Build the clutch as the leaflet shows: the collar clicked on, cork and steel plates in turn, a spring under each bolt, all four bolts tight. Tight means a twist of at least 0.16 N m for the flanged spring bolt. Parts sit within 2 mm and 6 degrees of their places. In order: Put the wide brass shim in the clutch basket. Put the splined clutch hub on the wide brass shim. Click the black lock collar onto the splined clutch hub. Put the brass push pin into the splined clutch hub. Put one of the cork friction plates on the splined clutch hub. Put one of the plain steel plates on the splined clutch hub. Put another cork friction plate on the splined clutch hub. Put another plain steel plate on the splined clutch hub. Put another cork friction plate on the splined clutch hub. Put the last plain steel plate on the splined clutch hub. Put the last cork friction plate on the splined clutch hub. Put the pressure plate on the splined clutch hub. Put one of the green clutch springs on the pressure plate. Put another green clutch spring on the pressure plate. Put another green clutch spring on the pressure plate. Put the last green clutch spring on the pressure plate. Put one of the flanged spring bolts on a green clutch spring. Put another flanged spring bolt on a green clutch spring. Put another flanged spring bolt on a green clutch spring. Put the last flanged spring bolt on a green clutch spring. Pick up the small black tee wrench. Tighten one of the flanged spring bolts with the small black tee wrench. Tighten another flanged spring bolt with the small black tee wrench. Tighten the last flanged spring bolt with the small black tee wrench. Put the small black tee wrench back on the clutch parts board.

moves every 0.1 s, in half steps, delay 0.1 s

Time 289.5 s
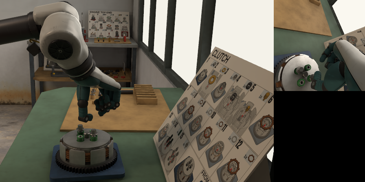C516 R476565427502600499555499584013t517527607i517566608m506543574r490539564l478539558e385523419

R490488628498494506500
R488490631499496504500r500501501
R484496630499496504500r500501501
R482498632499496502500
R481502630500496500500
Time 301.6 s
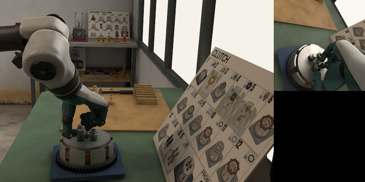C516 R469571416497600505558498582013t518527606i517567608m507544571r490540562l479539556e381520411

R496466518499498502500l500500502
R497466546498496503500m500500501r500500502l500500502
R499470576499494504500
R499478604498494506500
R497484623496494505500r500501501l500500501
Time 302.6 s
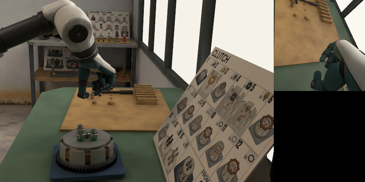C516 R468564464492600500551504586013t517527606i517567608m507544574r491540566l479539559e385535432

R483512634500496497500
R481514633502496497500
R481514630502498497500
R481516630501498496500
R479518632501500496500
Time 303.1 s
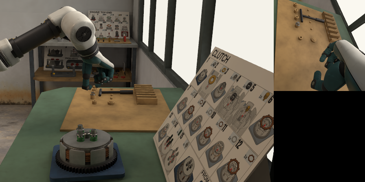C516 R464569498495600501549502587013t517527606i517567608m507544575r491540566l479539559e384545458

R478516631501500496500
R476516629501500496500
R476514624499498494500
R475514615
R477516594498498496500
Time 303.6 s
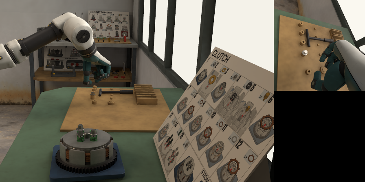C516 R459574530498600501548500588013t517527606i517567608m507544575r491540566l479539559e378546485

R481518569498498496500
R487524538498498496500
R494526513
R498516503
R497504500
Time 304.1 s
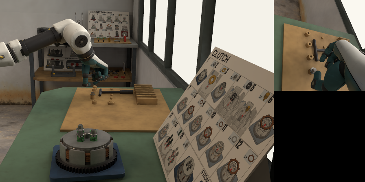C516 R457580540500600499547501588013t517527606i517567608m507544575r491540566l479539559e374546492

hold
hold
R502510497
R505524494
R505528494503500500500
R501522498
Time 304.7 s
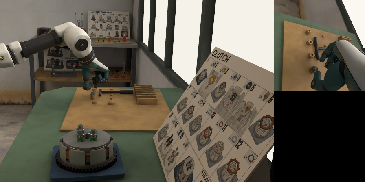C516 R458583539500600500547500588013t517527606i517567608m507544575r491540566l479539559e375546491

R498520499
R497516500
R497510500
hold
hold
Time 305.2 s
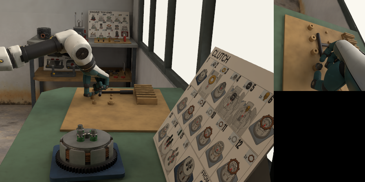C516 R458588539500600501547499588013t517527606i517567608m507544575r491540566l479539559e374547490

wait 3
R500496500
hold
hold
R497496500
hold
hold
Rt500505500i501494499
hold
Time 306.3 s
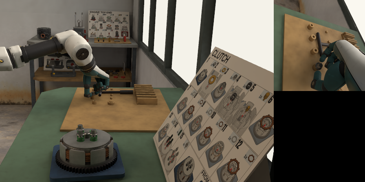C516 R458588538500600501547499588013t517527606i517567608m507544575r491540566l479539559e375547490

hold
Ri500495500
Rt500499500
Ri500499499m500500499
Rt500501498i500498498m500500497r499500498l500500498
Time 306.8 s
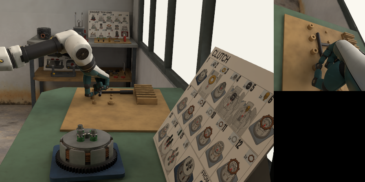C516 R459588539500600501547499588006t517531606i518560608m507544574r491540566l479539559e375546490

Rr500500497
Rt501503499i501496499m500500497l500500497
Rm500500497r500500497
Rm500500497r500500497l501501498
Rt500503499i501495498m500500497l501501498
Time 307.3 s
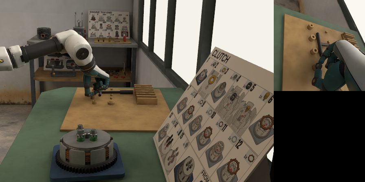C516 R459588538500600501547499588005t518532606i519560607m507544570r490540562l479540556e375546490

Rt500503499i501494498m500500497r500501497l500501498
R497498500t500504498m500500497l500500498
R497490500t500502499i500495498l500501498
R497482500
R497474500
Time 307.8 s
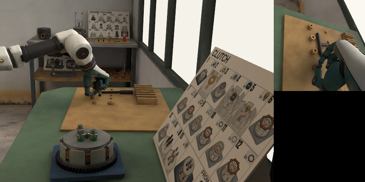C516 R459587538500600501547499588004t518532606i518560608m507544566r490541559l479541553e375546490

R497470500
R498464499t500504498i501494497m500501499r499501499
R499460492499504502500t500506497i502492496m500501498l500500499
R506458469499516502500
R512460443499530502500m500500498r500501498l500500498
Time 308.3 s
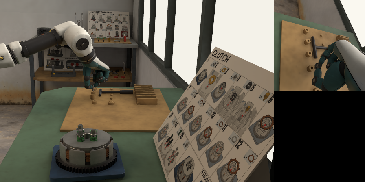C516 R459578536500600500551500586005t518532607i519559608m507545564r490542558l478541552e375546490

R517466414500542503500
R518468397500548503500
R518470384502552501500
R516470380500554500500
R516472377498552499500
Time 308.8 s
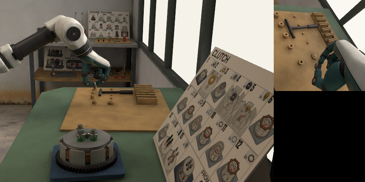C516 R464571509499600502582500557005t518532607i519559608m507545563r490543556l478541551e375552473

R517470376498548499500
R516472374497546498500
R516472374496544499500
R514476376496544499500
R516478374496546499500
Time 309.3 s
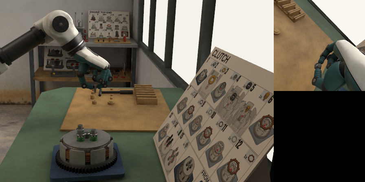C516 R469565476500600500598500519005t518532607i519559608m507545563r490543556l478541551e375551451

R514482373494548501500
R514484373496550502500
R513488378497552500500
R511494381500554500500
R506498387501554498500
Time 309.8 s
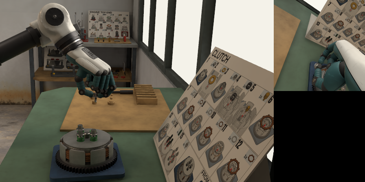C516 R472562444499600498596501474005t518532607i519559608m507545563r490543556l478541551e376543432

R504502398500550497500
R502510417500540497500
R501518437500532497500
R499522463500518497500
R497526488500508497500
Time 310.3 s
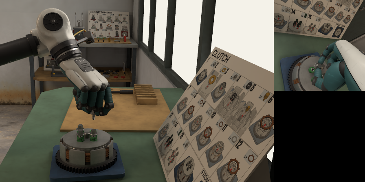C516 R473566424500600499583499444005t518532607i519559608m507545563r490543556l478541551e375540425

R496516499
hold
R499496502
hold
hold
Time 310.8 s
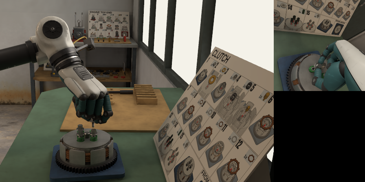C516 R473569424501600499582499443005t518532607i519559608m507545563r490543556l478541551e374541425

R497498500503500500500
R496500502507500498500
R494502501508500496500
R496502499507500495500
R497500500505500497500
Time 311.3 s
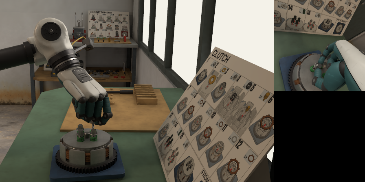C516 R473570424503600504582500443005t518532607i519559608m507545563r490543556l478541551e373540422

R497500500
R499502502
R499504502
R499504502
R497504500
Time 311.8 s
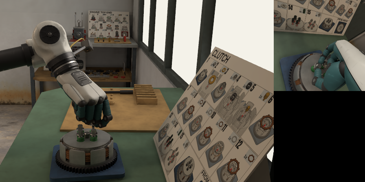C516 R473571424504600505582500443005t518532607i519559608m507545563r490543556l478541551e372540422

R496506499
R496506502
R499502502
R499498502
hold
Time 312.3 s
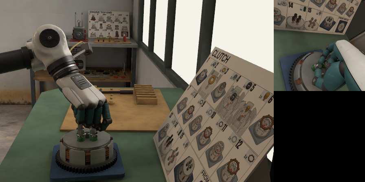C516 R473573424504600505582500443005t518532607i519559608m507545563r490543556l478541551e372541422

hold
Rt500503498i500496498
Rt500499500i500499500
R497494500t500498500i500502500
Rt500495501i500505500
Rt500494500i500508499m500499503r500499502l500499501
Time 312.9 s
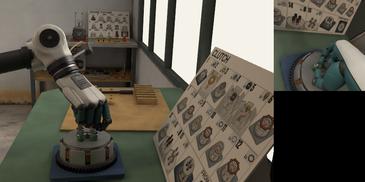C516 R473573424504600505582500443006t518531607i519560608m507545563r490543556l478541551e372541422

R498494503t500497500i499506500m500500506r500499504l501497503
R498488503i499503500m500500506l500498505
R499480502m500500506r500499506
R497476500i499500500m500499505l500500503
R497472500m500499504r500499505l500501503
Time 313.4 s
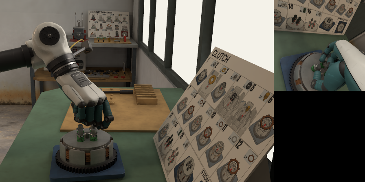C516 R473571424504600505582500443013t518527607i518567608m507544570r490541562l478539556e372540421

R497466500m500500503r500500502
R497458500r500500502l501500502
R499454502
R498458503
R497472500l500500501
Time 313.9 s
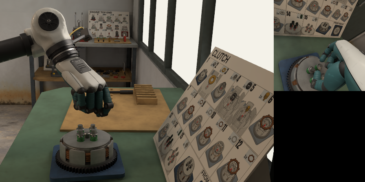C516 R473562424504600505582500443013t518527607i517567608m507544574r490540566l479539559e374536419

R497488500
hold
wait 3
Rt500498504i499504506
Rt500488513i497516515
Rt500473517i497530516
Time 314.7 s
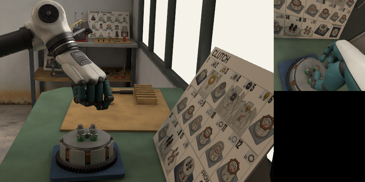C516 R473560424504600505582500443015t518526609i517569611m507544574r490540566l478539559e375536419

Rt499466512i499533509
Rt500473504
Rt498486500
Rt498494499
hold
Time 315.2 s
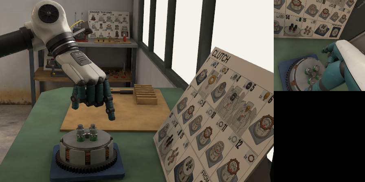C516 R473560424504600505582500443070t517489624i515605624m507544574r490540566l478539559e375536419

B500500501
B501499508
B503498520
B505496535
B507495548
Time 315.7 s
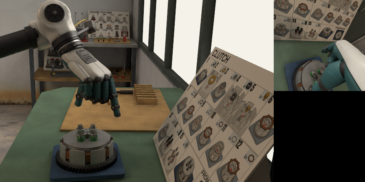C516 R478560433504600505585500448071t515488623i515605624m507544574r490540566l478539559e380536423

B508494559
B510493568
B510493572
B511493574
B511493573
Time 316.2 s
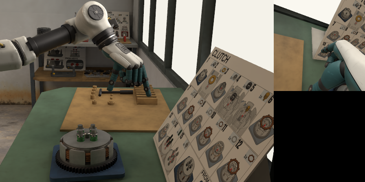C516 R496560479502600506595500470071t515488623i515605624m507544574r490540566l478539559e403536445

B510493568
B508494559
B506495548
B505497536
B503498521
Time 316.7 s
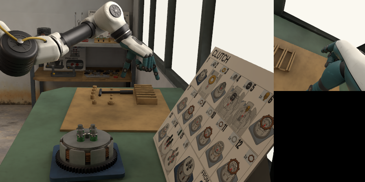C516 R501560519501600506600500490071t515488623i515605624m507544574r490540566l478539559e417536466

hold
hold
R497496498
hold
hold
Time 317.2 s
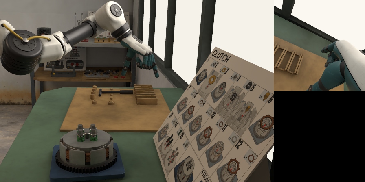C516 R501560521501600506600500492071t515488623i515605624m507544574r490540566l478539559e418536468

hold
hold
R489502507499490502500t500502501i501498501
R482508516496480505500t500507502i501493502m500500499
R473514524495468506500t500501500i500499500m499500500
R465514534495460506500
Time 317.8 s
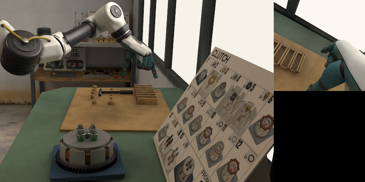C516 R499562523498600505600502501066t515492624i516601625m507544574r490540566l478539559e418537468

R459514539495452503500t500497499m500500501
R455512546497448500500i500501500
R451512548500444500500
R450510547501446498500
R450508547502446497500
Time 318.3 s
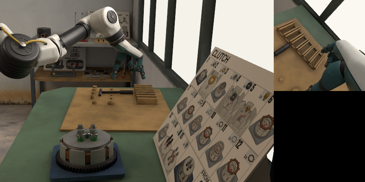C516 R489566534495600500590504544069t516489623i515604624m506544575r490540566l478539559e415539466

R447510547504446498500
R448510546503444500500
R450510544503444500500
R451510543501444498500
R453512540501446498500
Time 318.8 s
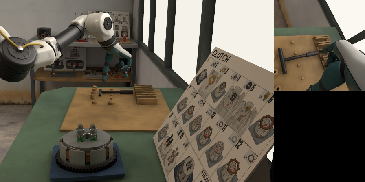C516 R476570546497600500558502581069t516490623i515603624m506544575r490540566l478539559e413542468

R456510536500446500500
R457510532500446500500
R461510530501448498500
R463512527502452497500
R470514522502460497500
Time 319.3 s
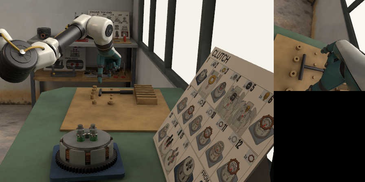C516 R466574555499600499515501599069t516490623i515603624m506544575r490540566l478539559e412544475

R476518517501470498500
R485524509500482500500
R492526504500492500500
R496518499
hold
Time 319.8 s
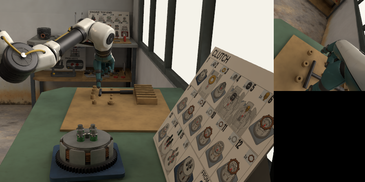C516 R462580558500600500495500600069t516490623i515603624m506544575r490540566l478539559e410546479

hold
hold
R501510498501498498500
R504524498
R503526500
R500516500
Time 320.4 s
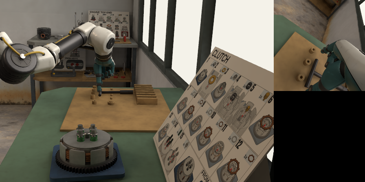C516 R463584558500600500494500600069t516490623i515603624m506544575r490540566l478539559e409547480

R498512499
R497512498
hold
R497500500
hold
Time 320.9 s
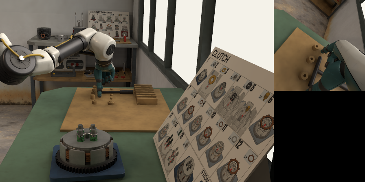C516 R463587558500600500494500600069t516489623i515603624m506544575r490540566l478539559e408548480

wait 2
Rt500508501i500495501
hold
Ri500494501
Rt499506500i500494500
Rt499505500
Rt499505500i500495500
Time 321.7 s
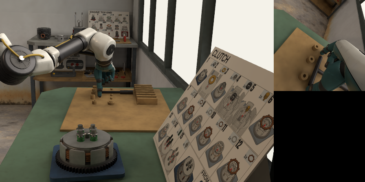C516 R463587558500600500494500600057t515498624i515596625m506544575r490540566l478539559e408548480

R498498499t500506500i500494500
Rt500506500i500494500
Rt500501500i500497500
Rt500505501i500495501m500500499
Rt500509501i500491501m500500497r500500497l500500497
Rl501500497
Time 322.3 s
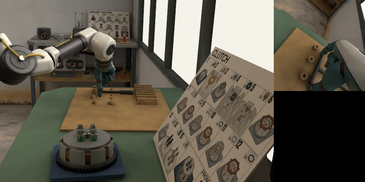C516 R463587558500600500494500600052t515501624i515594625m506544574r490540566l478539559e409548480

Rm500500497r500500497
Rm500500497r500500497l501501498
hold
Rm500500497r500500497l500500498
R498496499m500500497r500500497l500500498
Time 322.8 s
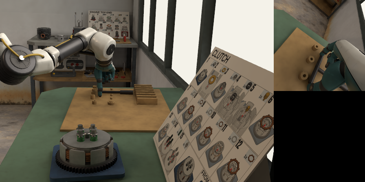C516 R463587558500600500494500600052t515502624i515593625m506544569r490540561l479540555e409548480

R500482500502500501500
R502464501t500509500m500500497r500501498l500501498
R504444501
R503436500
R508432499i501491501m500501499r499501499
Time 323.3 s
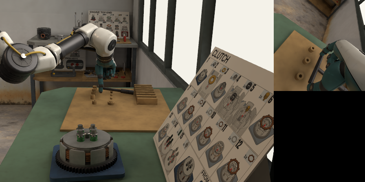C516 R464580558500600501494499600051t515502624i515593625m507544565r490541558l479541553e412545479

R517434501
R526440503
R534446502
R542452502
R546456503
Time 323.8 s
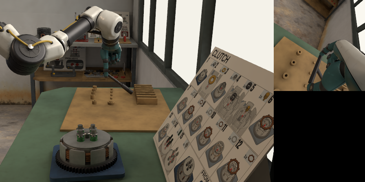C516 R470566558500600501494499600052t515502624i516593625m507545564r490542558l478541552e418538484

R549462503
R552468503
R554474502
R552482503
R542490502
